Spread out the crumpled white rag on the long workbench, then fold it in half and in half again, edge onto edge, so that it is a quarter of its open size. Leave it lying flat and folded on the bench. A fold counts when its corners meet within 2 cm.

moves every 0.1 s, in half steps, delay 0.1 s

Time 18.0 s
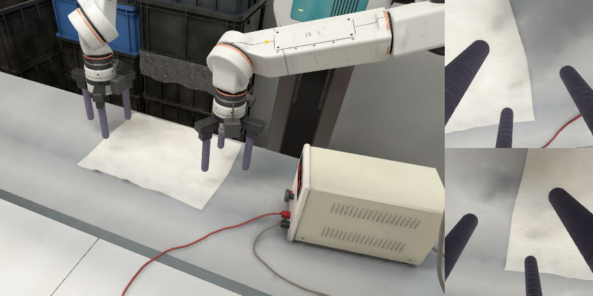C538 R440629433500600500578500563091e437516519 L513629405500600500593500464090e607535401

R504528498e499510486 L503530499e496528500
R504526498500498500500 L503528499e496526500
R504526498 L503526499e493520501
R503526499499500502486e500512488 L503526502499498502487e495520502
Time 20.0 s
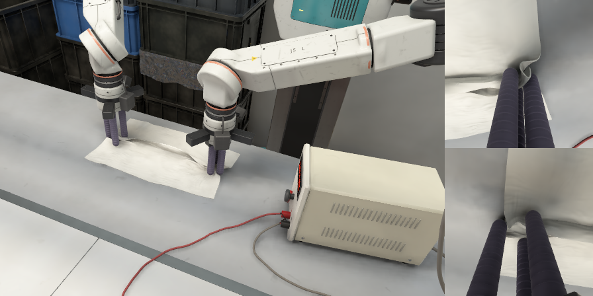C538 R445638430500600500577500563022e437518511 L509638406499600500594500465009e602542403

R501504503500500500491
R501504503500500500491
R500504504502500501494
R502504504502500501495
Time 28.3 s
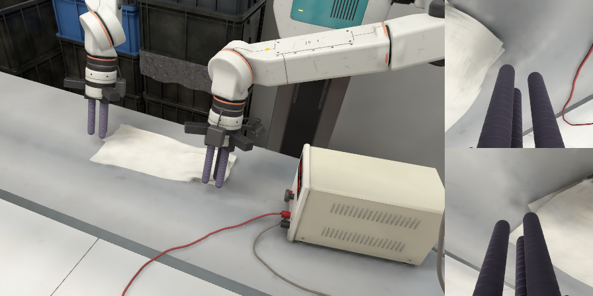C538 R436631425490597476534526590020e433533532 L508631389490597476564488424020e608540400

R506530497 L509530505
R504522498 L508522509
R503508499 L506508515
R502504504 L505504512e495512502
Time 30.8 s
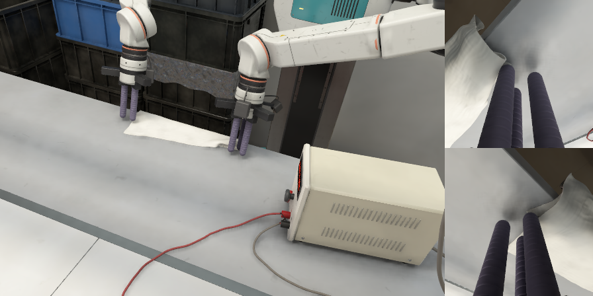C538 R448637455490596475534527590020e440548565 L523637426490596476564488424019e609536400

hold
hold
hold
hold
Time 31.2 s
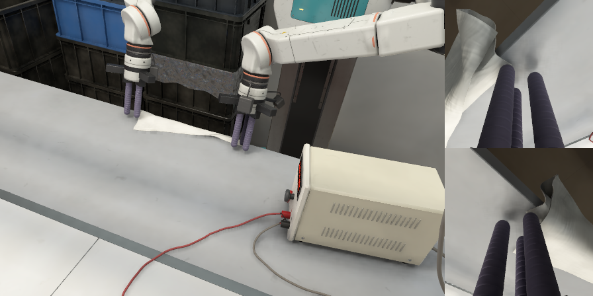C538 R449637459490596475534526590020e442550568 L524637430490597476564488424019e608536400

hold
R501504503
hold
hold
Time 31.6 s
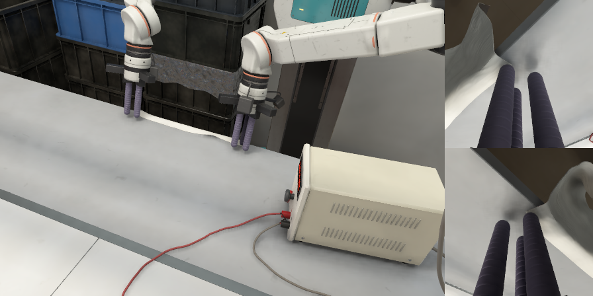C538 R449637459490596476534526590020e442550568 L524637430490597476564488424019e608536400

hold
hold
hold
hold
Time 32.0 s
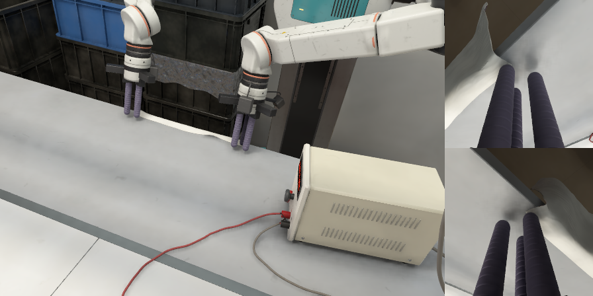C538 R449637459490596476534526590020e442550568 L524637430490597476564488424019e608536400

hold
hold
hold
hold
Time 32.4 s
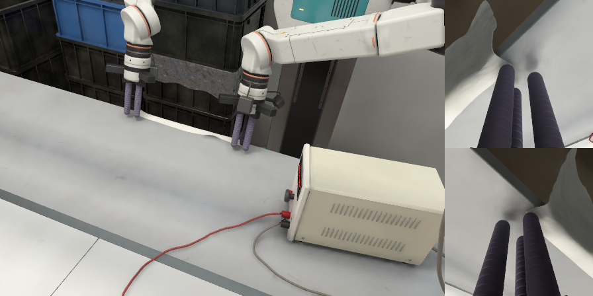C538 R449637459490596476534526590020e442550568 L524637430490597476564488424019e608536400

hold
hold
hold
hold
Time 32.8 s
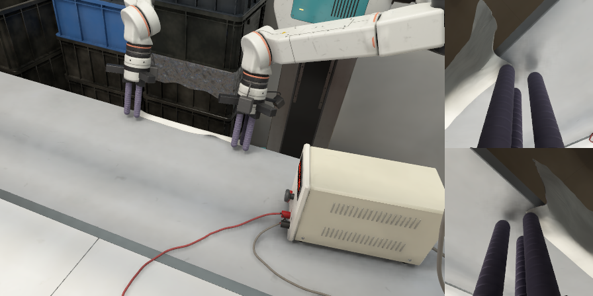C538 R449637459490596476534526590020e442550568 L524637430490597476564488424019e608536400

hold
hold
hold
hold
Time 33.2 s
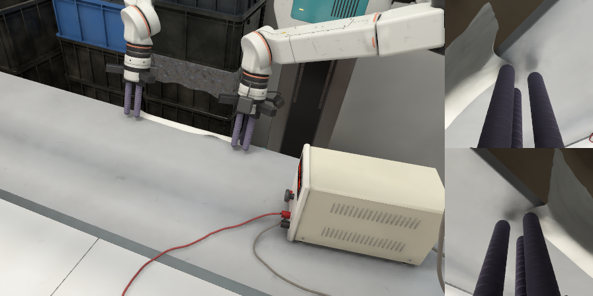C538 R449637459490596476534526590020e442550568 L524637430490597476564488424019e608536400

hold
hold
hold
hold
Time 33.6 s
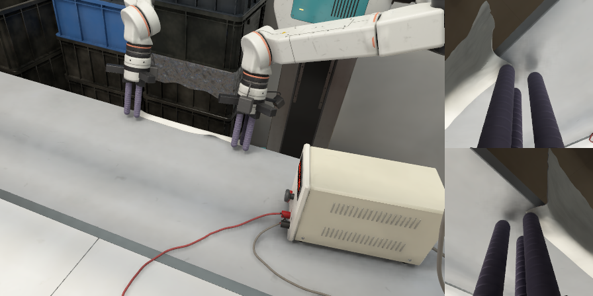C538 R449637459490596476534526590020e442550568 L524637430490597476564488424019e608536400

hold
hold
hold
hold
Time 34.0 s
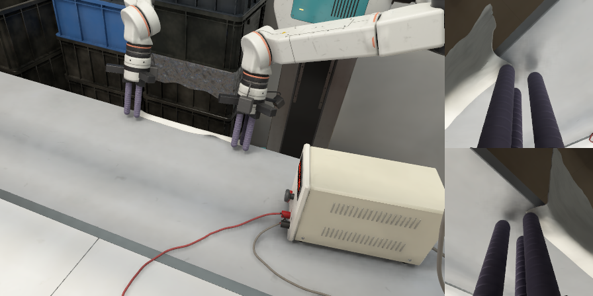C538 R449637459490596476534526590020e442550568 L524637430490597476564488424019e608536400

hold
hold
hold
hold
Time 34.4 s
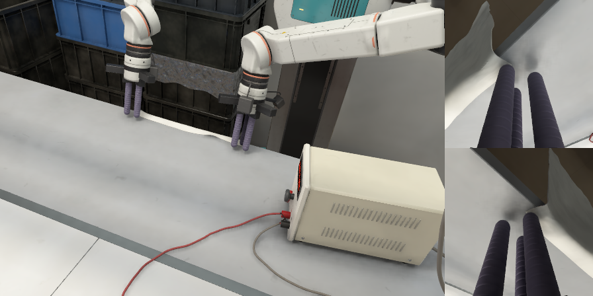C538 R449637459490596476534526590020e442550568 L524637430490597476564488424019e608536400

hold
hold
hold
hold
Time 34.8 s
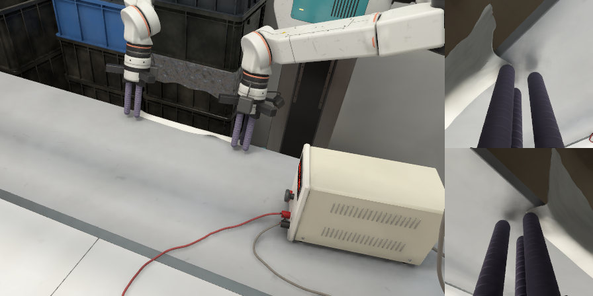C538 R449637459490596476534526590020e442550568 L524637430490597476564488424019e608536400

hold
hold
hold
hold
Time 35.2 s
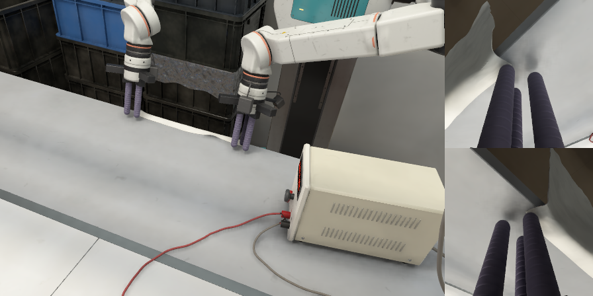C538 R449637459490596476534526590020e442550568 L524637430490597476564488424019e608536400

hold
hold
hold
hold
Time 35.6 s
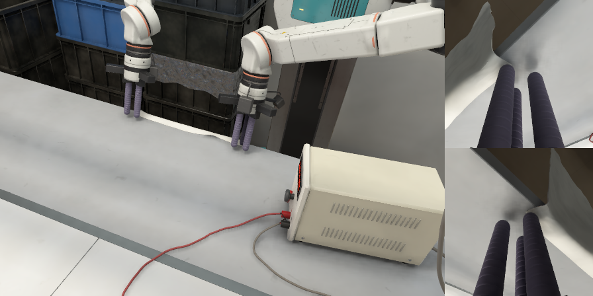C538 R449637459490596476534526590020e442550568 L524637430490597476564488424019e608536400

hold
hold
R491504474 L492504473
R481504448 L482504446e509512496
R477504434e469464420 L478504433e508516498
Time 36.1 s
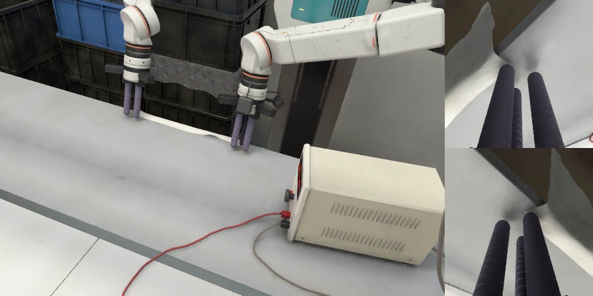C538 R449637457491596476534526590020e440549565 L524637428490597476564488424020e609536400

R477504434 L480504434
R477504439 L479504435
R476504436 L477504434e501520498
R478504437 L479504435e498522499
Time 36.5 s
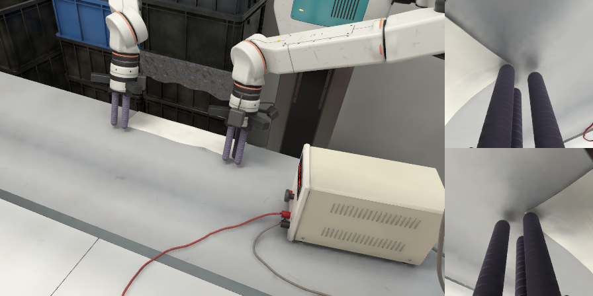C538 R443637443491597476534526590020e435541549 L518637415491597477564488424020e610538400

R478504437 L480504434
R478504437 L480504434e494520503
R476504436 L479504435
R476504436 L479504435
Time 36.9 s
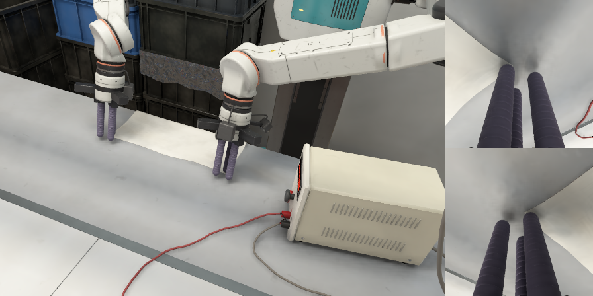C538 R438637429491597476534526590020e433535533 L513637401491597477564488424020e610541400

R476504436 L477504434e485522506
R478504437 L479504435e483526506
R478504437 L479504435e482522508
R478504437 L479504435e476522510
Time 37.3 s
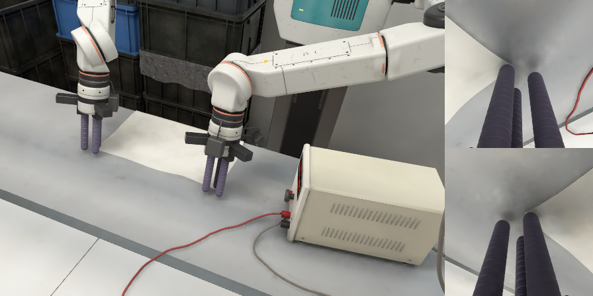C538 R433637415491597476534525590020e434531518 L508637387491597477564488424020e607544401

R478504437 L479504435e473520512
R478504437e516512435 L479504435e469522515
R476504436e518516436 L480504434e463524516
R478504437e520518436 L479504435e459526520
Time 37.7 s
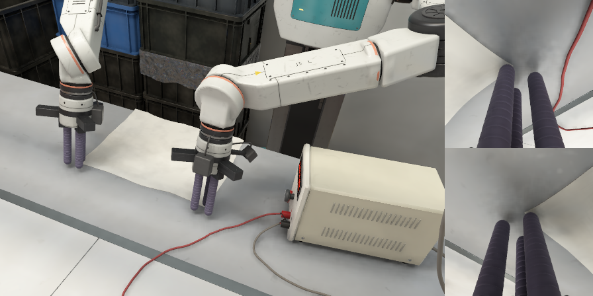C538 R427637401491597476534526590020e437531505 L502637373491597477564488424020e602548403

R482500442499500502503 L481500441497500501503e458522522
R492480473500502500503 L492480473499498502500e483502509
R505458507501508498515 L504458509502492501515e502480497
R519458540503518495500 L514458540506482501500e511476493
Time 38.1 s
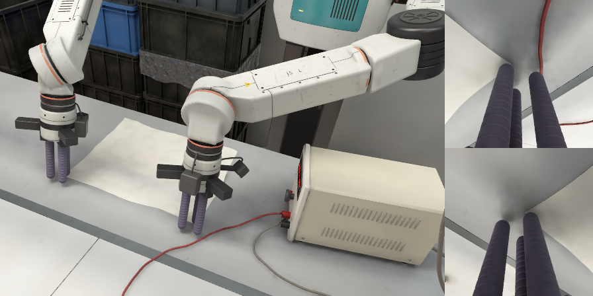C538 R423636390491597477535524591022e440532495 L498636362491597477564488424023e596550406

R530476561509526492513 L522476563513474501513e516486493
R530490565513530489500 L521492569518470501500
R530496565514532487513 L520496566518468501513
R530496565515532490500 L521496569517468498500e506490497
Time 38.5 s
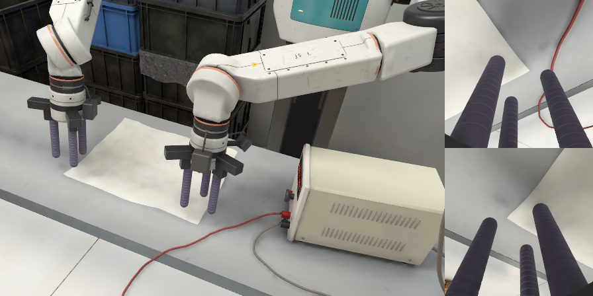C538 R428630402493598484552517584048e438528502 L502630374494599484577495436048e600545404

R532494566517532491513 L522494570518468496514e504496498
R533492567517532491500 L522494570518468496500e501490498
R531494563516530493500 L521494565516470495500e503490499
R519496539509520496500 L513496542509480496500e495498502
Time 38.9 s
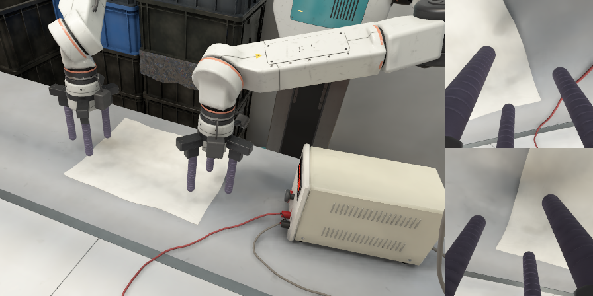C538 R435630416498600496571504570074e437524508 L506630389498600496590500457074e603541402

hold
hold
hold
hold
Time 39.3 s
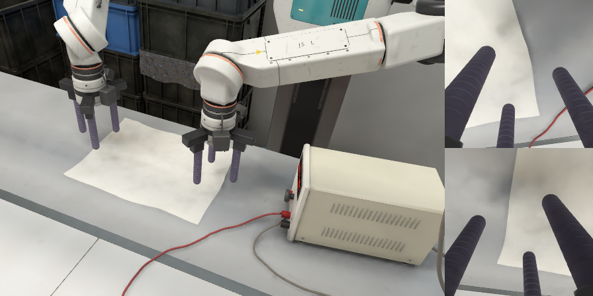C538 R437629421500600500577501563074e436523510 L508629394500600500594500465074e603540402

R502496504
L502496504
hold
L503498502
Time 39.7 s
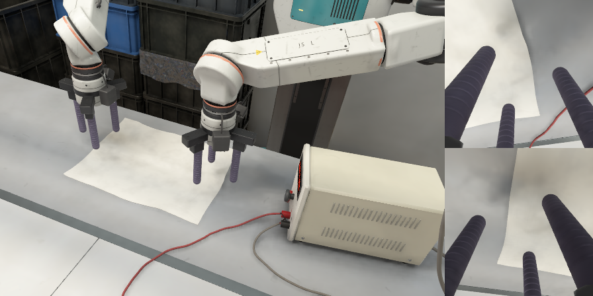C538 R437629421500600500577500563074e436523510 L508629394500600500594500465074e603540402

hold
hold
hold
R502510504 L504510505
R505522507 L505522507
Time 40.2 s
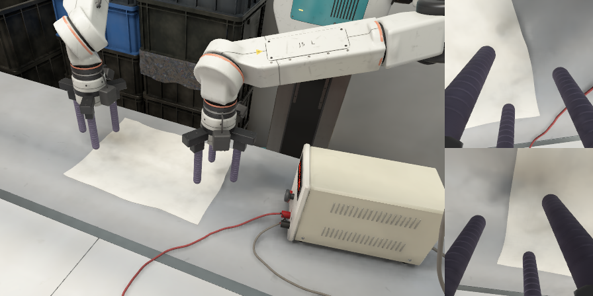C538 R437630421500600500577500563074e436523510 L508629394500600500594500465074e603540402

R507528508 L505528507
R505528507 L504528509
R505526507500500500500e499518493 L504528509e495526504
R505522507500500500489 L504524509502500501489
